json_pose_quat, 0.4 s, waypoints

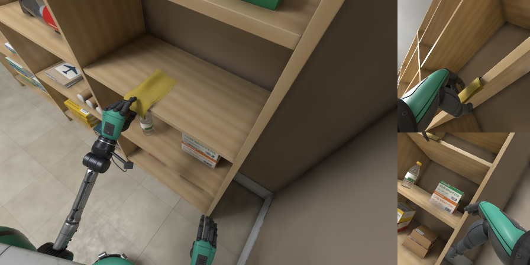R 478 -86 576, 64 33 -69, 69 16 71, 96, tips 15 -12 123, 21 106 124, 4 106 125, -13 107 122, -28 104 102. L 633 324 869, 96 20 -18, -19 0 -98, 29, tips 15 -16 125, 15 -77 126, 6 -43 74, -10 -40 66, -21 -39 59. Camera 357 -82 1385, 51 26 -82, 55 -83 8
{"right": {"position": [0.478, -0.086, 0.576], "rotation": [0.174, 0.547, 0.740, 0.350], "gripper": 0.096, "thumb": [0.015, -0.012, 0.123], "index": [0.021, 0.106, 0.124], "middle": [0.004, 0.106, 0.125], "ring": [-0.013, 0.107, 0.122], "little": [-0.028, 0.104, 0.102]}, "left": {"position": [0.633, 0.324, 0.869], "rotation": [0.506, -0.587, 0.496, -0.392], "gripper": 0.029, "thumb": [0.015, -0.016, 0.125], "index": [0.015, -0.077, 0.126], "middle": [0.006, -0.043, 0.074], "ring": [-0.010, -0.040, 0.066], "little": [-0.021, -0.039, 0.059]}}

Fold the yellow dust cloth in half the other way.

{"left": {"position": [0.642, 0.325, 0.872], "thumb": [0.016, -0.016, 0.125], "ring": [-0.010, -0.040, 0.065]}}
